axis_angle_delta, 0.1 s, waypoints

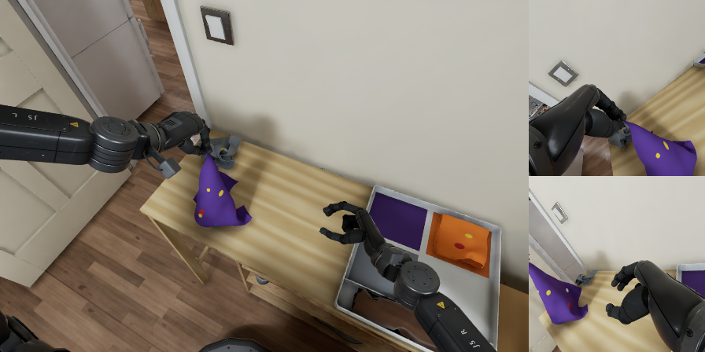R 517 -80 981, -9 90 -42, 98 16 14, 33, tips 15 23 124, 24 71 125, 6 71 125, -10 40 66, -22 40 59. L 492 224 1122, 31 -4 -95, -94 12 -31, 0, tips 12 -40 125, 24 -47 125, 6 -48 125, -10 -43 56, -22 -42 51. Base. Camera 182 -123 1613, 50 31 -81, 47 -88 -5

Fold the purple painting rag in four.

right position: 0.0 0.0 0.0; rotation: 0.16 -0.82 0.55 0.5; gripper: 3.3; thumb: 0.0 0.0 0.0; ring: 0.0 0.0 0.0; little: 0.0 0.0 0.0
left position: 1.5 -3.1 2.6; rotation: -0.03 -1.00 -0.01 1.9; thumb: 0.4 -1.5 -0.5; index: -0.3 0.6 -0.2; middle: 0.0 0.4 -0.2; ring: 0.0 0.0 0.0; little: 0.1 0.1 0.1
base: 0.0 0.0 0.0
